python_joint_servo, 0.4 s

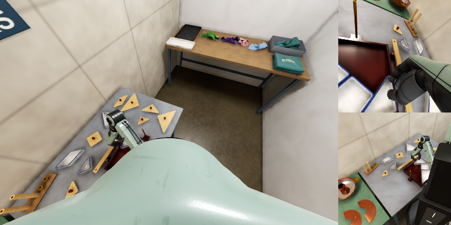R joints -41 9 111 23 -113 -65, 350 317 903, 12 -24 -96, -43 87 -26, 20, tips 20 36 149, 30 75 150, 8 76 150, -13 48 79. Torso joints 699. Base. Camera 99 -1 1665, 54 -1 -84, -1 -100 0
arm.servo_j([-0.717, 0.158, 1.939, 0.397, -1.964, -1.133])
arm.gripper.move(0.020)
arm.move_thumb(0.020, 0.036, 0.149)
arm.move_index(0.030, 0.075, 0.150)
arm.move_middle(0.008, 0.076, 0.150)
arm.move_ring(-0.013, 0.048, 0.079)
torso.move(0.699)
base.move(0.000, 0.000, 0.000)

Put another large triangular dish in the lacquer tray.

arm.servo_j([-0.721, 0.279, 1.769, 0.394, -1.953, -1.220])
arm.move_index(0.031, 0.076, 0.150)
arm.move_ring(-0.013, 0.048, 0.080)
